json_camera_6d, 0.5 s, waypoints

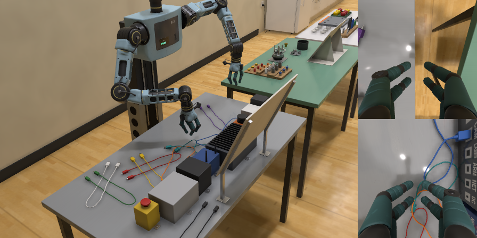R 63 59 1845, 15 81 57, 70 31 -64, 15, tips 19 -15 131, 19 16 131, -19 15 131, -19 -15 131. L 358 -237 2274, 5 87 49, 60 -42 68, 24, tips 19 20 131, 19 -20 131, -19 -21 131, -19 21 131. Base. Camera 1051, -6 -87 -49
{"right": {"position": [0.063, 0.059, 1.845], "rotation": [0.694, -0.498, 0.519, 0.703, 0.315, -0.638], "gripper": 0.015, "thumb": [0.019, -0.015, 0.131], "index": [0.019, 0.016, 0.131], "middle": [-0.019, 0.015, 0.131], "ring": [-0.019, -0.015, 0.131]}, "left": {"position": [0.358, -0.237, 2.274], "rotation": [-0.796, -0.260, 0.546, 0.603, -0.420, 0.678], "gripper": 0.024, "thumb": [0.019, 0.020, 0.131], "index": [0.019, -0.020, 0.131], "middle": [-0.019, -0.021, 0.131], "ring": [-0.019, 0.021, 0.131]}, "base": [0.000, 0.000, 0.000]}

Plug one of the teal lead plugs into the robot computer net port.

{"right": {"position": [0.060, 0.093, 1.862], "rotation": [0.558, -0.747, 0.361, 0.760, 0.285, -0.584], "gripper": 0.014, "thumb": [0.019, -0.016, 0.131], "index": [0.019, 0.015, 0.131], "middle": [-0.019, 0.016, 0.131], "ring": [-0.019, -0.016, 0.131]}, "left": {"position": [0.358, -0.237, 2.273], "rotation": [-0.796, -0.260, 0.546, 0.603, -0.421, 0.678], "gripper": 0.024, "thumb": [0.019, 0.021, 0.131], "index": [0.019, -0.020, 0.131], "middle": [-0.019, -0.021, 0.131], "ring": [-0.019, 0.021, 0.131]}, "base": [0.000, 0.000, 0.000]}
